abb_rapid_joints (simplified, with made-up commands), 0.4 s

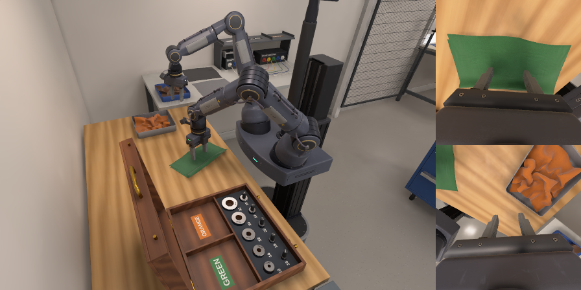R joints 10 12 -3 97 -20 67 -46, 418 -358 179, 0 0 -100, 65 -76 0, 44. L joints -25 52 16 95 -37 52 -1, 414 -56 33, 0 0 -100, -90 -43 0, 66. Torso joints 485. Base. Camera 723 814 772, -34 -73 -60, -91 41 2
T_ROB_R: MoveAbsJ [10.3,11.9,-3.2,97.0,-20.4,67.4,-46.4], v10, fine, tool0;
T_ROB_R: g_MoveTo 43.8;
T_ROB_L: MoveAbsJ [-24.6,52.4,15.9,95.4,-37.2,52.2,-0.7], v10, fine, tool0;
T_ROB_L: g_MoveTo 66.5;
Set_torso [484.8];
Set_base [0.0,0.0,0.0];

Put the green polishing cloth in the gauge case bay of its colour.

T_ROB_L: MoveAbsJ [-24.8,53.9,15.2,95.4,-37.9,50.9,-0.1], v30, fine, tool0;
